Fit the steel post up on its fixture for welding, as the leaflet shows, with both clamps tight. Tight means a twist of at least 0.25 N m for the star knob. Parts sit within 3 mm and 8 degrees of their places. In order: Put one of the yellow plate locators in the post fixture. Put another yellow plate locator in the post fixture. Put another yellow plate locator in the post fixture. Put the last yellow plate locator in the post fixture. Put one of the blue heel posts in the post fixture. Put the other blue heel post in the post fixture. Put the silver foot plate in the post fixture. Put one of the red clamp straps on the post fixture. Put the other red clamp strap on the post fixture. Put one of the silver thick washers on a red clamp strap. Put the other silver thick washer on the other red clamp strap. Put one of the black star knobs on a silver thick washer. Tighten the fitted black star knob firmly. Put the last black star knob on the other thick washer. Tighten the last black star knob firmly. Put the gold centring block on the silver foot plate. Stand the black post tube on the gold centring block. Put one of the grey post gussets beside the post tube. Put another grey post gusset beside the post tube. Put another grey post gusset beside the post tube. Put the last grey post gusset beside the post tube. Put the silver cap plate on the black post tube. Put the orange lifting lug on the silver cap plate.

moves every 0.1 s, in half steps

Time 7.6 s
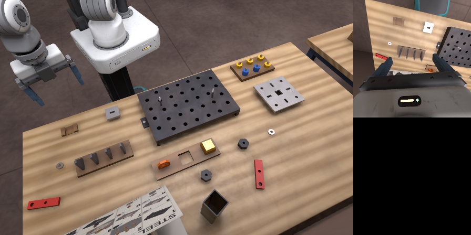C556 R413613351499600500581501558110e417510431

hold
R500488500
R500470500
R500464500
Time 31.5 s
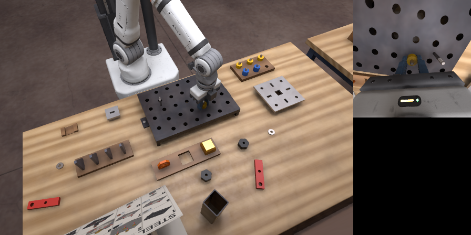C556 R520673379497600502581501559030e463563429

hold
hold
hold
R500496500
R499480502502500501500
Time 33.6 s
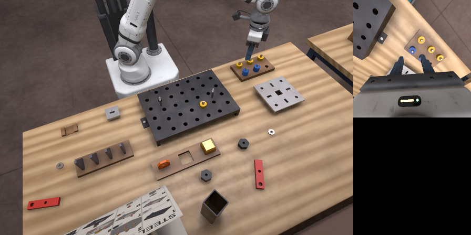C556 R573653432497600500538501592046e485569445

R587498587501476498500
R585514583500478497500
R580536574500480497500
R552562551501484498500
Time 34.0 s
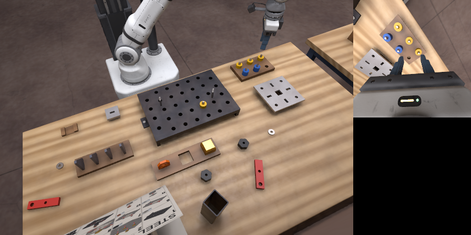C556 R591656450498600499522501598046e500579451

R524576528501488498500
R508562509501492498500
R504540501
R501522498
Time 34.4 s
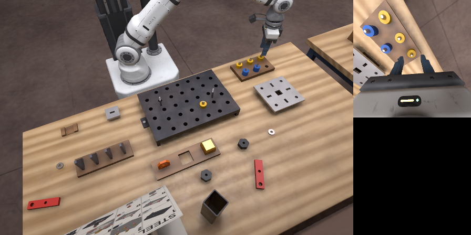C556 R594669453499600500516501599046e505584452

R498512499
R500506500
R501504498
hold
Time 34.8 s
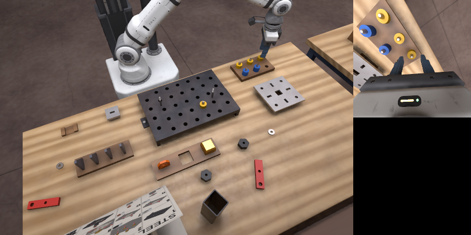C556 R594671453499600500516500599046e506584452

hold
hold
R498512499
R498526499
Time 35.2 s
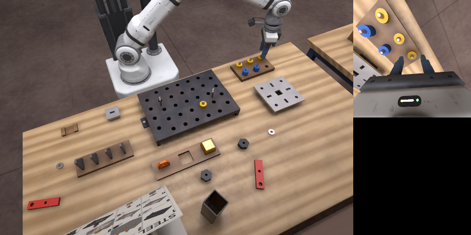C556 R594673453499600500516500599046e506584452

R498536499
R501536498498500499500
R500528500
R500518500
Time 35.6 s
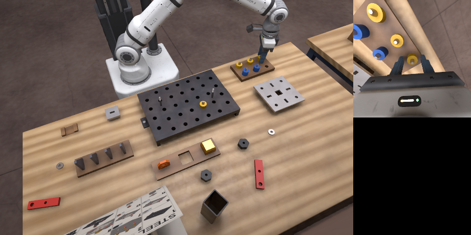C556 R594680453499600499516501599046e508586452

R500508500
hold
hold
R500498500500500500460
R500498500500500500460
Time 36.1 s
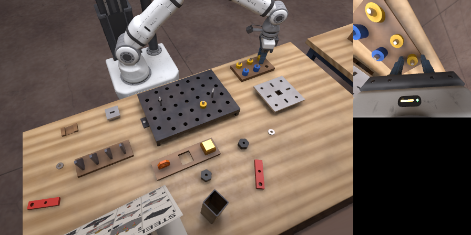C556 R594680453499600499516501599042e508586452

R500500500500500500460
R500500500500500500463
hold
hold
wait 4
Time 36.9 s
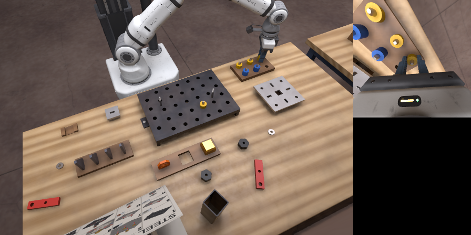C556 R594680453499600499516501599027e508586452

R500478500
R498454499
R489434494500504500500
R475430487500506500500
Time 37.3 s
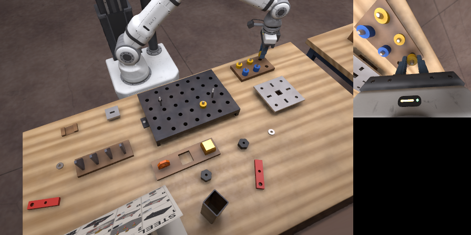C556 R593672453499600499517501599027e505583452

R453436473500510500500
R429450458500512500500
R412470444500514500500
R401482439502516501500
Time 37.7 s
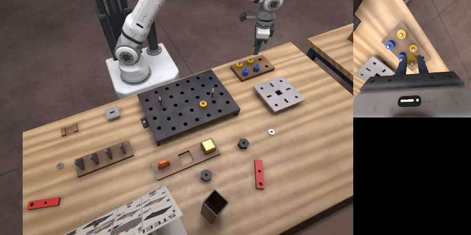C556 R580661444500600499525501597027e491573449

R395486437502518501500
R392482437499520502500
R392484437499520502500
R393486436499518502500
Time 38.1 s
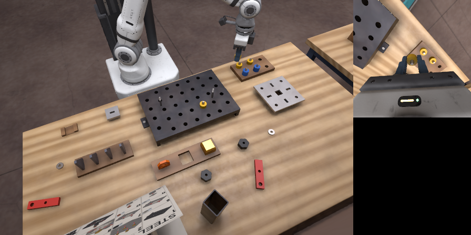C556 R557658431500600500539500592027e472563446

R393486433499518502500
R394486434499520502500
R396486435499520502500
R396488435500518503500
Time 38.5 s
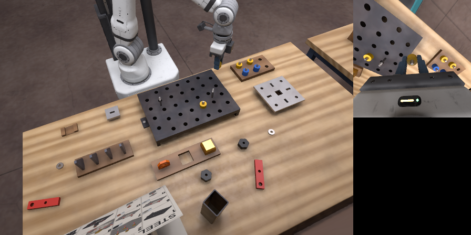C556 R534656417500600500552500586027e454559446

R394490434499516502500
R396498435499516502500
R417530451499514502500
R444560468499510502500
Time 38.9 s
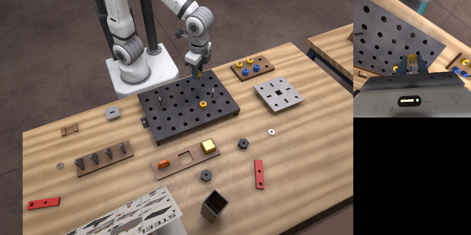C556 R513657405500600500561500579027e443557449

R474558485499506502500
R492538497
R500520500
R501510498
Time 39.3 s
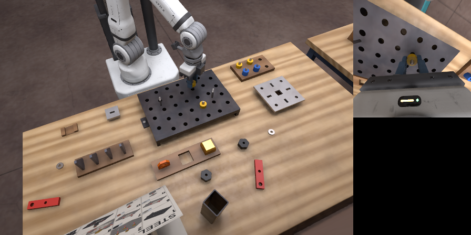C556 R510667403499600500563501577027e445557447

R500504500
R502502501
R502502501
hold
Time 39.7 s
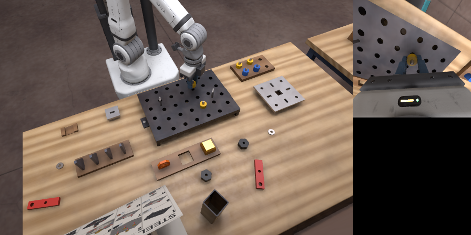C556 R510667403499600500563501577027e446557447

hold
hold
R500500500
R502504501
R502506501
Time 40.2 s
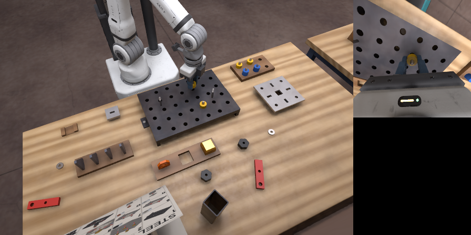C556 R510668403499600500563501577027e446557446

R500508500
R500510500
R500510500
R500508500
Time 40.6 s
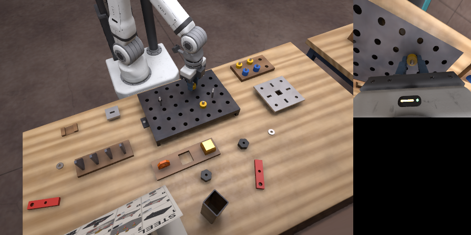C556 R510670403499600500563501577027e448558446

R500508500
R500508500
R500508500
R500510500
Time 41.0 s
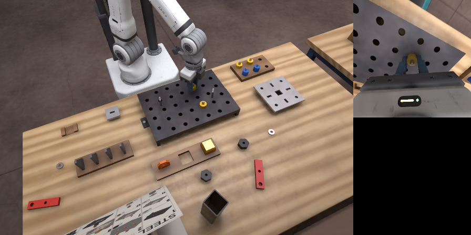C556 R510672403499600500563501577027e449558445

R500510500
R500510500
R500508500
R500510500
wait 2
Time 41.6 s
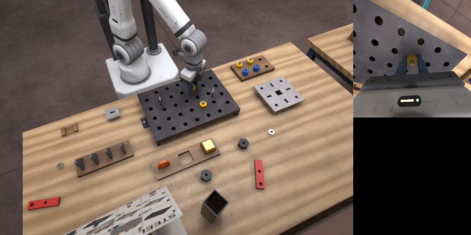C556 R510673403499600500563501577027e450558444

R501500498
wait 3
R500500500
hold
hold
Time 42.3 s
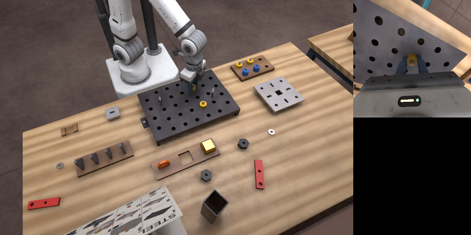C556 R510673403499600500563501577027e449558444

hold
R500500500500500500515
R500500500500500500512
hold
hold
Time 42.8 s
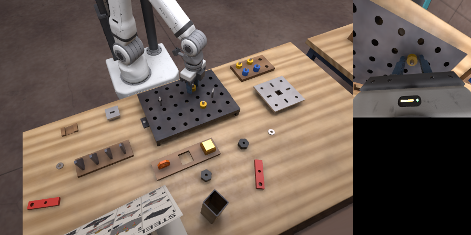C556 R510673403499600500563501577039e449558444

R500496500
R500480500
R499460502500500500507
R504440505
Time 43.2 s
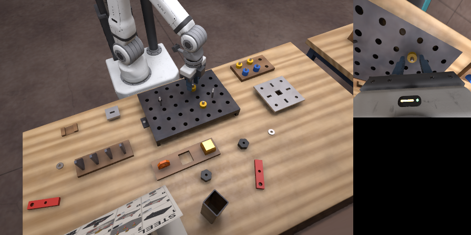C556 R510668403499600500563501577039e447558446

R518430513500496500500
R543440529502494501500
R570458547502494501500
R590480559500492500500
